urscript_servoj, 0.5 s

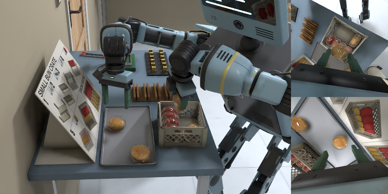R joints 141 46 -93 94 -77 92 25, 556 -240 105, 6 8 -99, 41 -91 -5, 75. L joints 146 14 -90 86 -49 85 52, 445 -41 169, -27 -30 -92, 32 87 -38, 55. Torso joints 305. Base. Camera 1172 625 756, -57 -65 -51, -76 65 1
servoj([2.4524, 0.7948, -1.6212, 1.6483, -1.3457, 1.6134, 0.4438]) # right
rq_move(82) # right
servoj([2.5395, 0.2420, -1.5656, 1.4972, -0.8506, 1.4785, 0.9027]) # left
rq_move(129) # left
set_torso([0.305])
set_base([0.000, 0.000, 0.0000])

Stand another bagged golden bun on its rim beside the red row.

servoj([2.4413, 0.7204, -1.6928, 1.5886, -1.3568, 1.6305, 0.5564]) # right
servoj([2.5403, 0.2156, -1.4583, 1.6473, -1.0275, 1.6081, 0.1819]) # left
rq_move(135) # left
set_base([0.000, 0.000, -0.0002])
